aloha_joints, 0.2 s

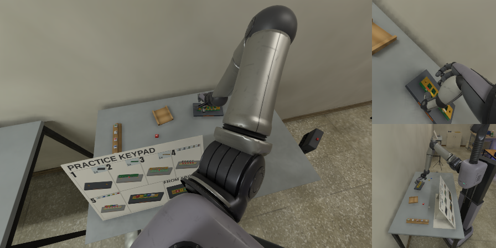R joints 151 53 -42 116 -26 27 1, 339 -458 64, 8 10 -99, 79 -61 1, 30, tips 13 10 91, 13 69 91, 5 37 62, -8 34 55. Torso joints 840. Base. Head -50 60. Camera 93 -54 676, 33 -38 -86, -76 -65 0
[2.639, 0.916, -0.740, 2.023, -0.452, 0.463, 0.013, 0.37, 0.013, 0.010, 0.091, 0.013, 0.069, 0.091, 0.005, 0.037, 0.062, -0.008, 0.034, 0.055, 0.840, 0.000, 0.000, 0.000, -0.865, 1.039]

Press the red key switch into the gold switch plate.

[2.526, 0.851, -0.551, 2.083, -0.473, 0.479, -0.096, 0.37, 0.013, 0.010, 0.091, 0.013, 0.069, 0.091, 0.005, 0.037, 0.061, -0.008, 0.034, 0.055, 0.840, 0.000, 0.000, 0.000, -0.865, 1.038]
